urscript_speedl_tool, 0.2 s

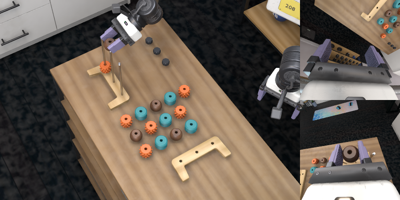R -135 1266 1025, -78 42 -46, -51 0 86, 42. L 360 1132 707, 0 100 0, -81 0 58, 94. Camera 1516, 0 85 53, 100 0 0

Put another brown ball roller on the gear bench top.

speedl(in_tool([-0.014, -0.088, -0.084, 0.00, 0.00, 0.00]), a=5) # right
rq_move(179) # right
speedl(in_tool([0.000, 0.000, 0.000, 0.00, 0.00, 0.00]), a=5) # left
rq_move(0) # left
